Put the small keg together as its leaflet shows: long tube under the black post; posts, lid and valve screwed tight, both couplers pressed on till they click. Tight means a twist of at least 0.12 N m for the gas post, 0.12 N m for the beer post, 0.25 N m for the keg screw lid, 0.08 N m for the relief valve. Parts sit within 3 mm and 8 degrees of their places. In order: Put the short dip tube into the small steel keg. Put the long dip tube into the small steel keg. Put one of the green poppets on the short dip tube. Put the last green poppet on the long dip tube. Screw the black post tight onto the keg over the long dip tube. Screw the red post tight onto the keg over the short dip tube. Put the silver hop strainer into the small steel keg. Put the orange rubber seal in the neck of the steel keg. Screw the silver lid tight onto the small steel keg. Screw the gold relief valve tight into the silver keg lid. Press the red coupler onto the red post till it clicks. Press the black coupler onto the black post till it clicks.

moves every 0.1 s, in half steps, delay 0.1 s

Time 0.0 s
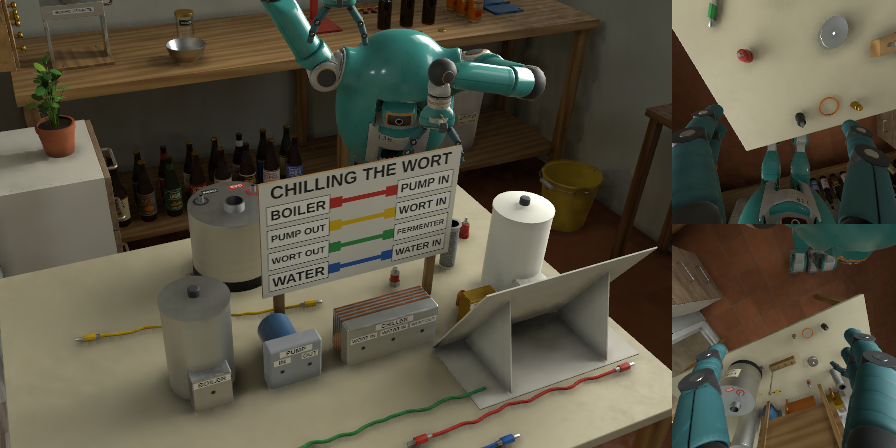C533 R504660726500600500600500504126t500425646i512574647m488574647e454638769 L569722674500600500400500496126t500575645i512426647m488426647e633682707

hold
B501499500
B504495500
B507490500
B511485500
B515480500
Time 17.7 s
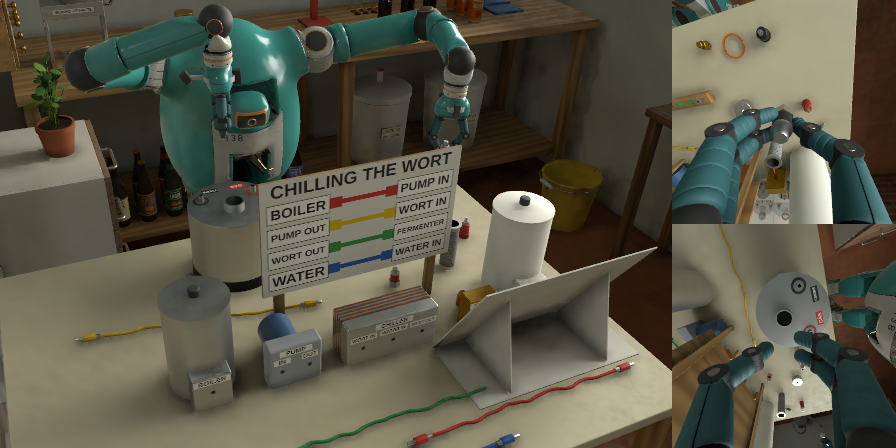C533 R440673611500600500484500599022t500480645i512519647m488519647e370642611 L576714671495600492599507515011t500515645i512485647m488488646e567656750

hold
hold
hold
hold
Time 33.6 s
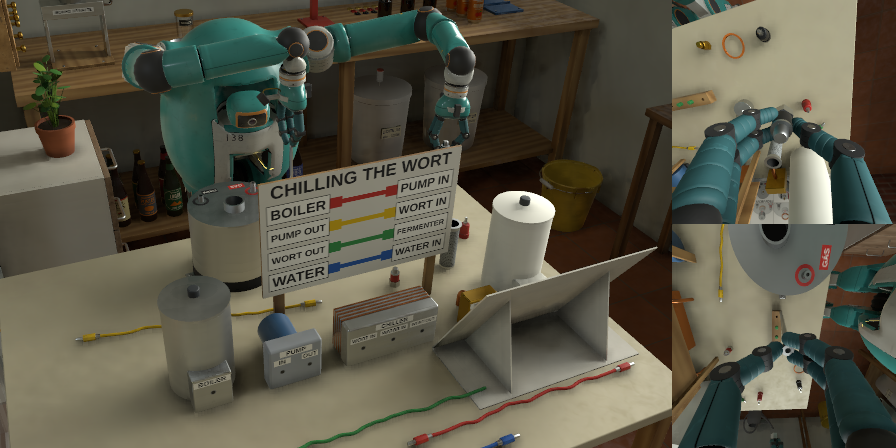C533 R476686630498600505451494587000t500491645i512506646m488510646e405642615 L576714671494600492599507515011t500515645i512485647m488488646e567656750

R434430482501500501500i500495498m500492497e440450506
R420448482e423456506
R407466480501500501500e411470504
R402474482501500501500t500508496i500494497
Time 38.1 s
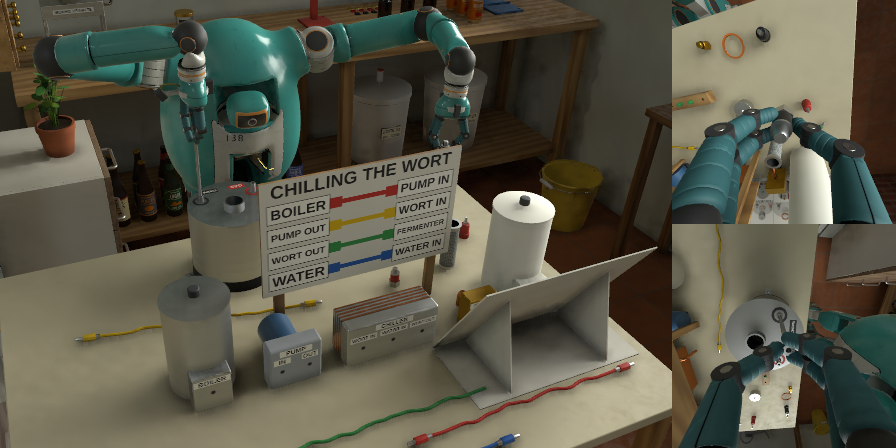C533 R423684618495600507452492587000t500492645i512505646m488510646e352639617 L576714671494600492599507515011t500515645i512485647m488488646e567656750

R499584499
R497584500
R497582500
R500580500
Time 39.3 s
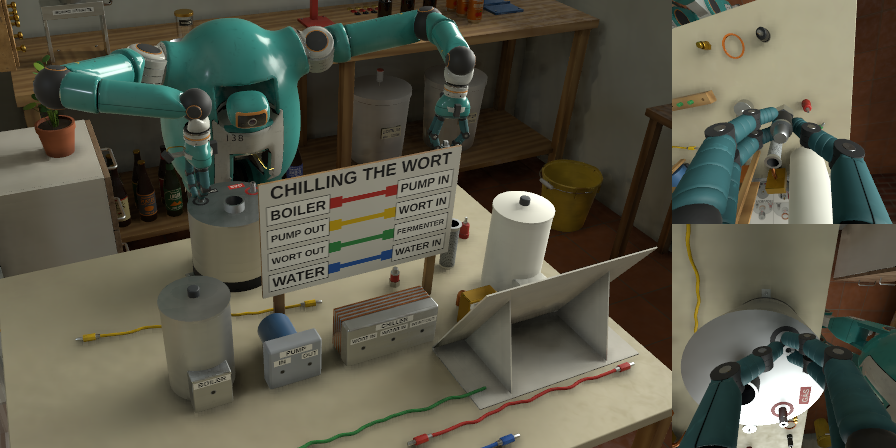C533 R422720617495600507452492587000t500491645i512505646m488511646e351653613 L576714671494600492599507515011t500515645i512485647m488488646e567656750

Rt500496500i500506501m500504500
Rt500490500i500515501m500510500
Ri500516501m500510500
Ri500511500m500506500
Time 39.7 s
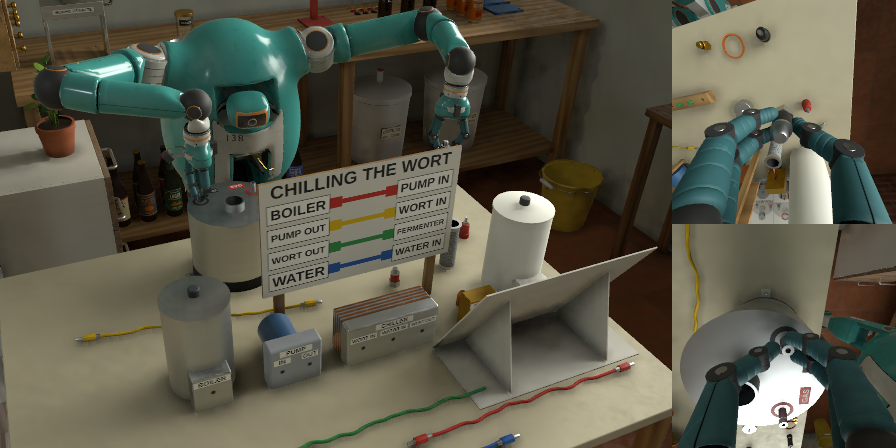C533 R422720617495600507452491587010t500486645i512511646m488515647e351653613 L576714671494600492599507515011t500515645i512485647m488488646e567656750

R500500500t500498501i500503500m500501500
Ri500499500m500498500
Ri500498500
hold
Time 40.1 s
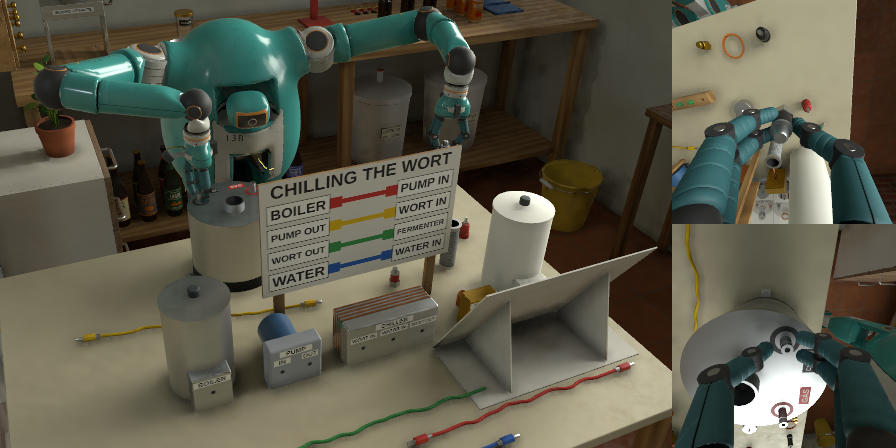C533 R422720617495600507452491587024t500480646i512521647m488521647e351653613 L576714671494600492599507515011t500515645i512485647m488488646e567656750

Rm500499500
hold
hold
hold
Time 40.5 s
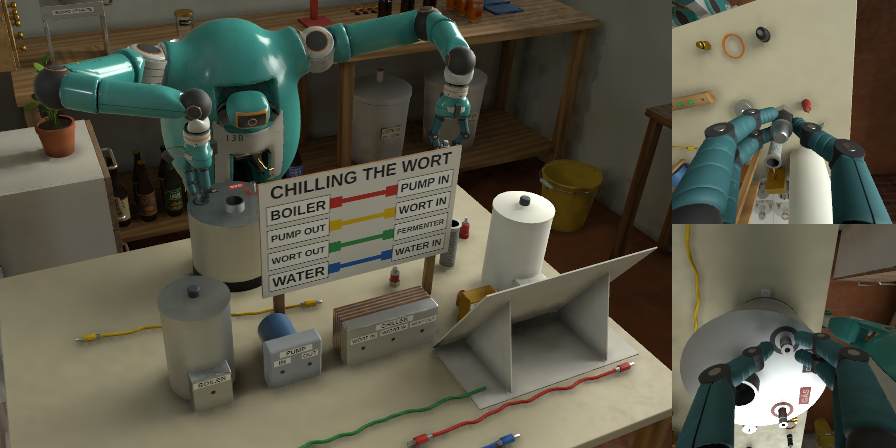C533 R422720617495600507452491587022t500480646i512519647m488519646e351653613 L576714671494600492599507515011t500515645i512485647m488488646e567656750

hold
hold
hold
hold
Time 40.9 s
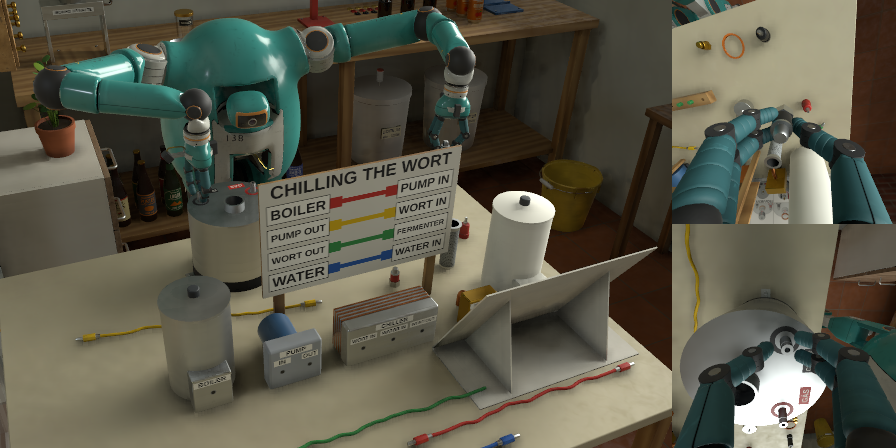C533 R422720617495600507452491587022t500480646i512519647m488519646e351653613 L576714671494600492599507515011t500515645i512485647m488488646e567656750

hold
R499474499
R506450500i500499500m500499500
R536454510499500499500
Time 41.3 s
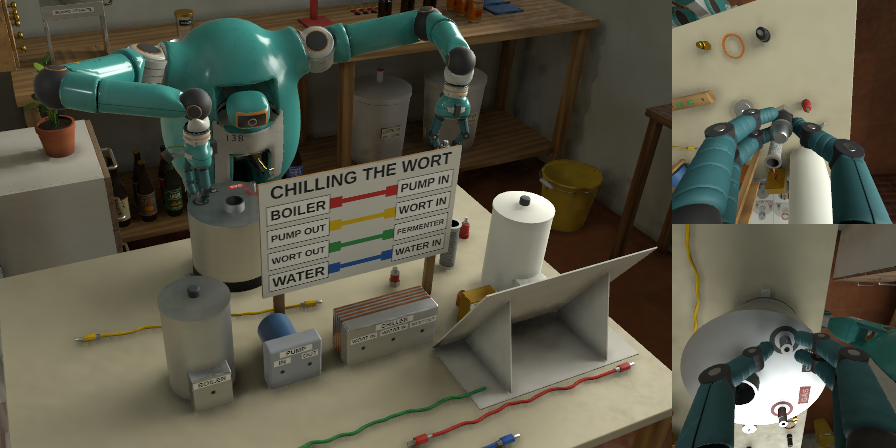C533 R422718617495600507452491587022t500480646i512519647m488519646e351653613 L576714671494600492599507515011t500515645i512485647m488488646e567656750

R570476519
R593492526499500499500
R602502530e604496477
R605504531497500500500
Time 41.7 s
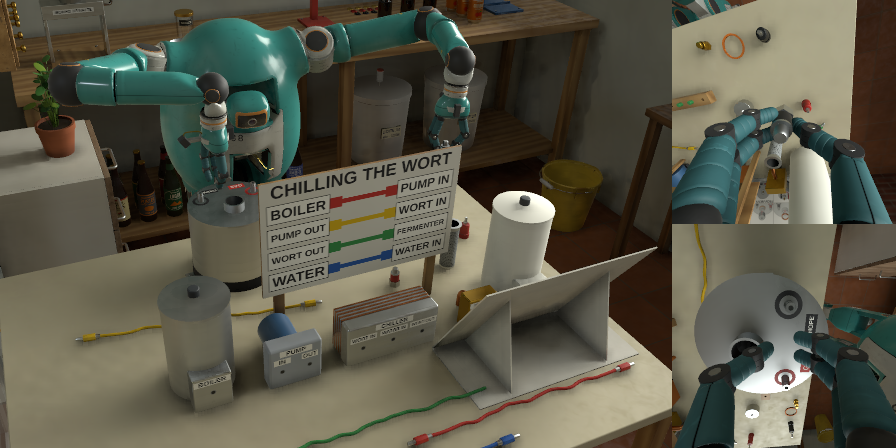C533 R435711621496600506452493587021t500480646i512519647m488518646e363650610 L576714671495600492599507515011t500515645i512485647m488488646e567656750

R604502529496500498500
R601504526
R598510520
R593524520497500497500
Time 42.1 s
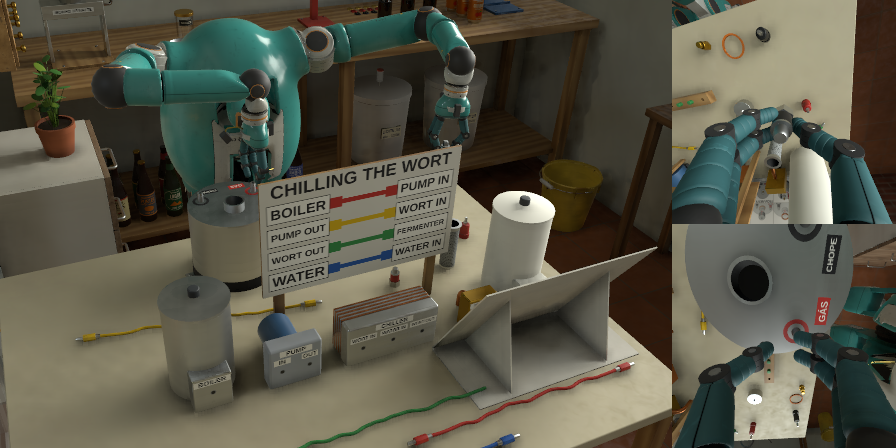C533 R457712628497600505451494587021t500480646i512519647m488518646e386650608 L576714671495600492599507515011t500515645i512485647m488488646e567656750

R587540520
R580554521497500497500
R574564521497500497500
R570570519497500497500
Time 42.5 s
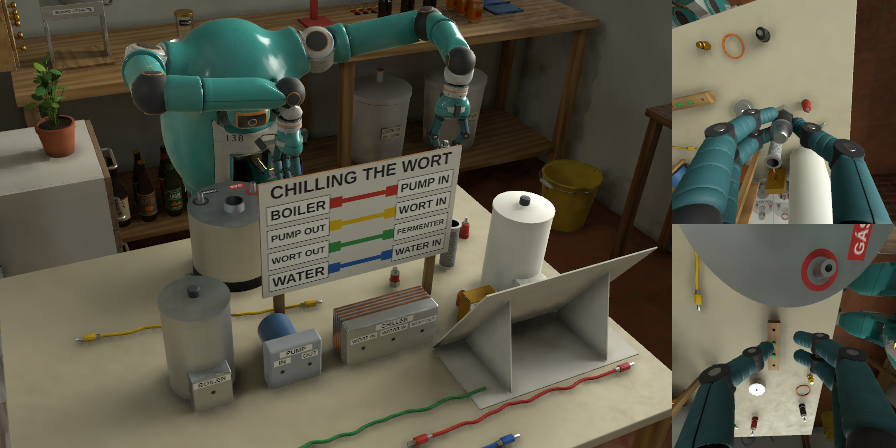C533 R476720632497600503451496587021t500480646i512519647m488518646e406655611 L576714671495600492599507515011t500515645i512485647m488488646e567656750

R570574517497500497500
R570576517497500497500
R569574518497500497500
R569574521497500497500
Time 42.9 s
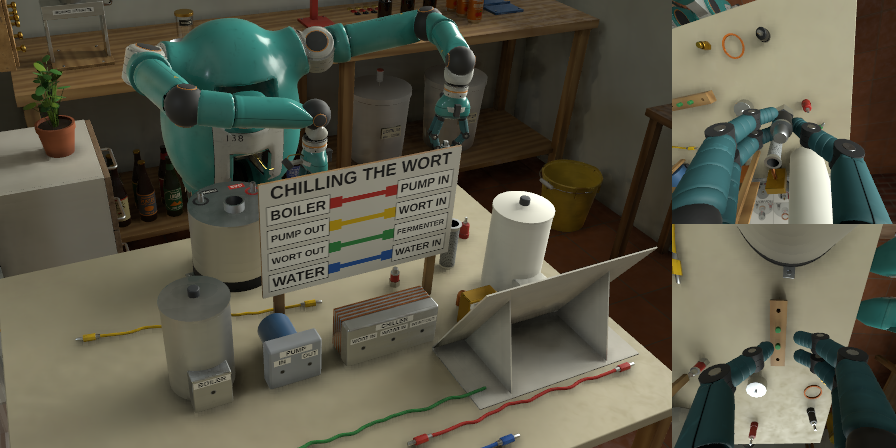C533 R491736636498600502451498587021t500480646i512519647m488518646e421665617 L576714671495600492599507515011t500515645i512485647m488488646e567656750

R566572521497500497500
R549566514
R529556508
R513534502
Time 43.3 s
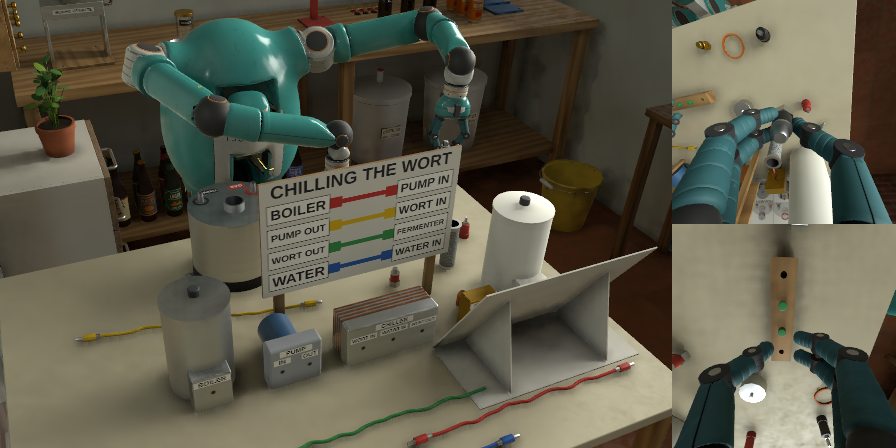C533 R505751641499600501451499587021t500480646i512519647m488518646e434675626 L576714671495600492599507515011t500515645i512485647m488488646e567656750

R503516500499500499500
hold
hold
hold
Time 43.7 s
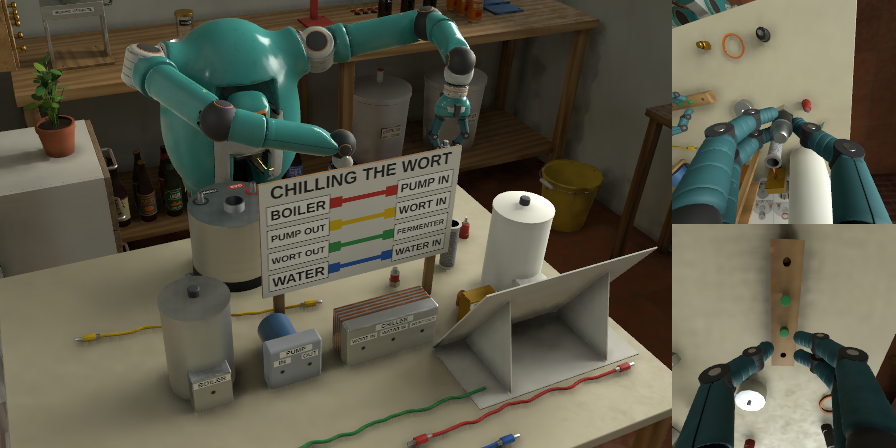C533 R506756641500600500451500587021t500480646i512519647m488518646e435678628 L576714671495600492599507515011t500515645i512485647m488488646e567656750

R499512499
R497522497
R499526499
R499520499
